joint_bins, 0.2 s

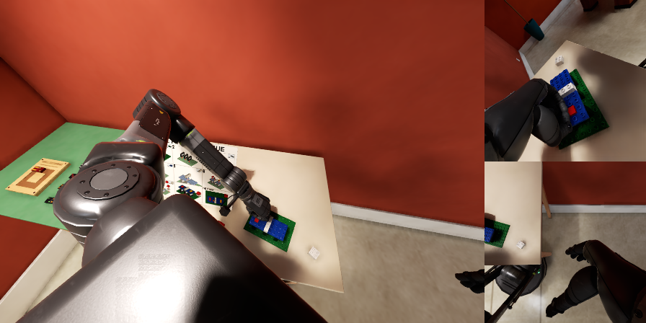R joints 67 80 -65 111 -80 84 -144, 332 -330 310, -57 29 -77, 81 8 -57, 96, tips 15 -12 123, 21 106 124, 4 106 125, -13 107 122, -28 104 102. L joints 72 56 -126 119 39 -16 14, 261 144 65, 0 -2 -100, -25 97 -2, 0, tips 17 -39 107, 19 -52 108, 6 -43 74, -10 -41 66, -21 -39 60. Torso joints 398. Base. Head 40 52. Camera 48 47 723, 47 40 -79, 64 -77 0

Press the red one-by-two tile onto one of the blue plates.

128 128 128 128 128 128 128 255 128 128 128 128 128 128 128 128 128 128 128 128 128 128 128 127 127 129 127 127 128 128 0 128 129 127 128 129 128 128 128 128 128 128 128 128 128 128 128 128 128 128 128 128
